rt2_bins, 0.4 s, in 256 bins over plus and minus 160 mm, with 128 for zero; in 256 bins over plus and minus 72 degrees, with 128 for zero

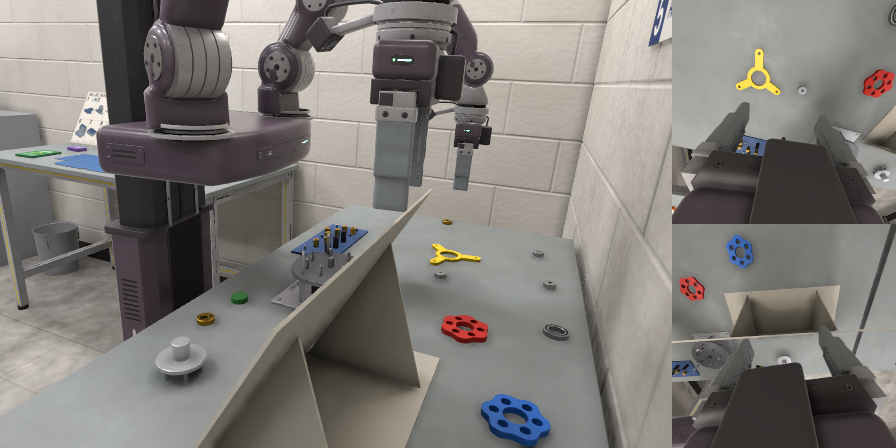R 423 -394 315, 1 -1 -100, 0 -100 1, 94. L 471 184 210, 0 0 -100, 0 -100 0, 94. Base. Camera 482 -816 409, -26 91 -31, 96 29 4

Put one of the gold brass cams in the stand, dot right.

0 128 127 128 128 128 128 0 127 136 125 128 128 125 0 128 128 128
